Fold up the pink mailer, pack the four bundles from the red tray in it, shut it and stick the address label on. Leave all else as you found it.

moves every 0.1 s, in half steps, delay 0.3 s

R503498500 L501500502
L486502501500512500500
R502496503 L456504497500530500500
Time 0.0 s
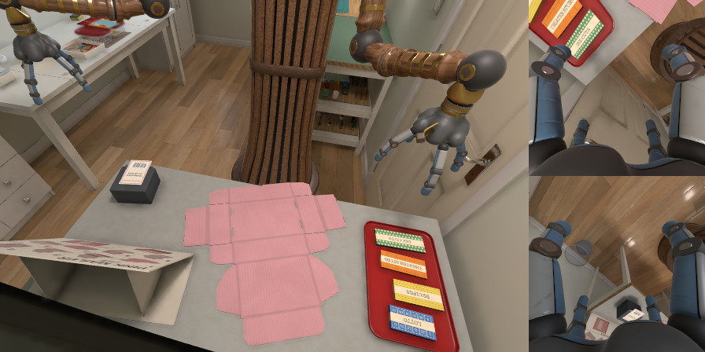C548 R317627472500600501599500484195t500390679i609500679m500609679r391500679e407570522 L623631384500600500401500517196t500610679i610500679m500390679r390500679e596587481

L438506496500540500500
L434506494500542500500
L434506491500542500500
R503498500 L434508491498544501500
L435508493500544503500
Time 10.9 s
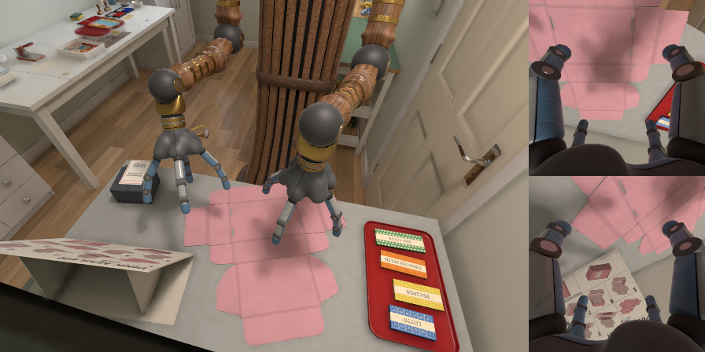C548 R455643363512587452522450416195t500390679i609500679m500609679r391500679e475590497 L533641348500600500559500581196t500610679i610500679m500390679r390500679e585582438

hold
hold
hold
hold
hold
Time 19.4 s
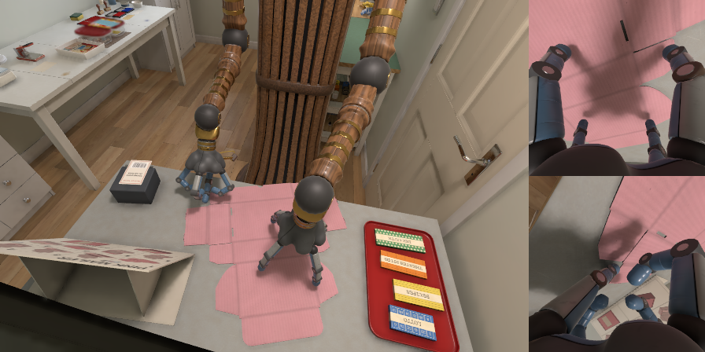C548 R459681383492586449485449416020t500494682i534500632m500534632r466500632e480600521 L537675335495600506585501552196t500610679i610500679m500390679r390500679e585587424

R500512508 L523526503
Rt500499500 L505524503502500500500
hold
R500502502t500498502
hold
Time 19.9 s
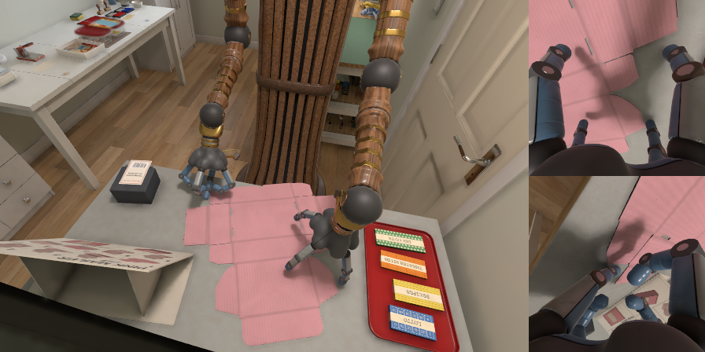C548 R459683387489584447482446418016t500499679i534500632m500534632r466500632e481599525 L552678336490598514584501554196t500610679i610500679m500390679r390500679e590586423

Rt500498502
Rt500497502
R500502500t500496502
hold
hold
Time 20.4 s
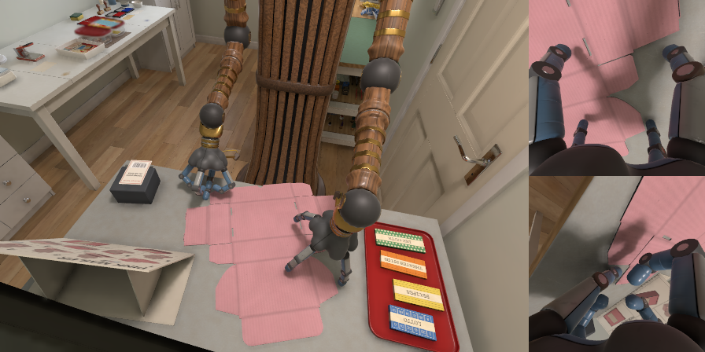C548 R458683387489584447482446418014t500501679i534500632m500534632r466500632e481599525 L552678336491599514584500554196t500610679i610500679m500390679r390500679e590586423

R509502504t500495502 L489498498
R518502506 L480498494
R522500516 L477498487
R522500526 L477498480
R523500530 L475498479
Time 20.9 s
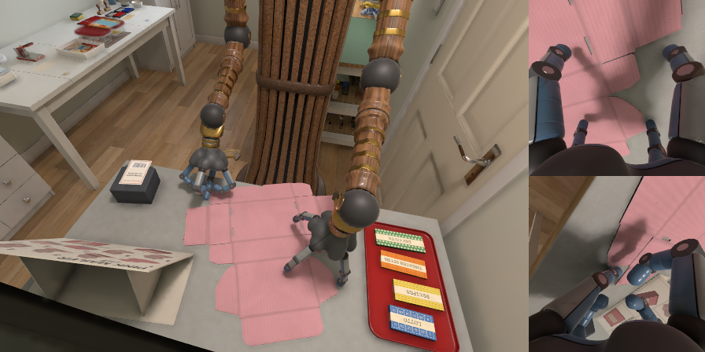C548 R460683387489584447482446418014t500501678i534500632m500534632r466500632e481599525 L549678335491599514584500554196t500610679i610500679m500390679r390500679e589585421

R522500528 L475498481r501499500
R520502528 L477498478
R520502528500500500500 L477498478
R520502528t500495503 L475498481
R522502526 L471498482
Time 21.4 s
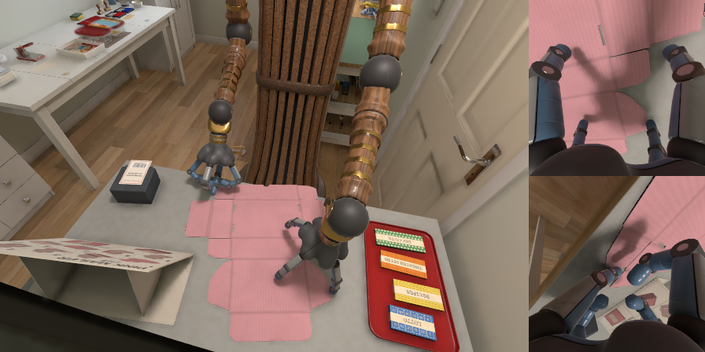C548 R466683394489584447482446418014t500500678i534500632m500534632r466500632e482597532 L543678329491599514584500554196t500610679i610500679m500390679r390500679e584579413

R524502525 L471498482r501499500
R524500524 L471498482
R524500524 L471498482
R523500522 L474498485
R516502515 L486498493
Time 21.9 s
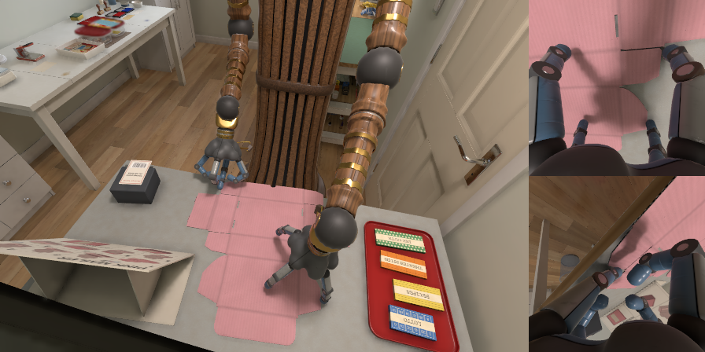C548 R471683400489584447483446418014t500500679i534500632m500534632r466500632e484595538 L535678323491599514584500554196t500610679i610500679m500390679r390500679e577570403

L496498499
Rt500494503
hold
hold
Lr501499501
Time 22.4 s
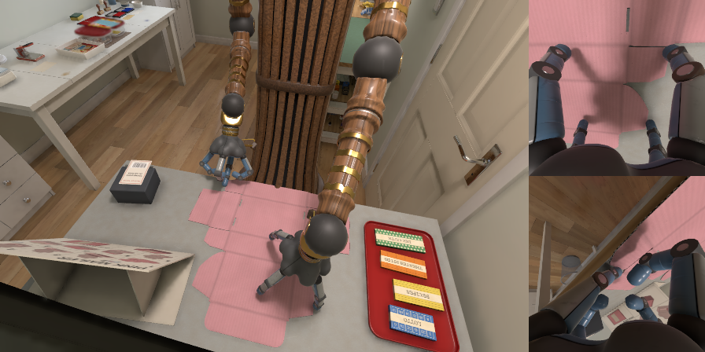C548 R474683403489584447483446418014t500500679i534500632m500534632r466500632e485594541 L531678320491599514584500554196t500610679i610500679m500390679r390500678e572564398

L503496505
hold
hold
hold
hold
Re485502497 Lr501501500
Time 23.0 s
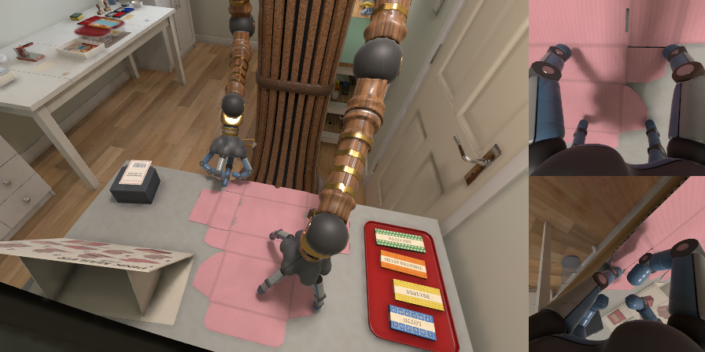C548 R474683403489584447483446418014t500500679i534500632m500534632r466500632e485594541 L532678321491599514584500554196t500610679i610500679m500390679r390499679e573565399

Re477502497
Rt500493503e476502495
Re478502494
Re478502494
R501486506 L500488508498500498500
R504464507500502500500t500494503 L496476517495500497500
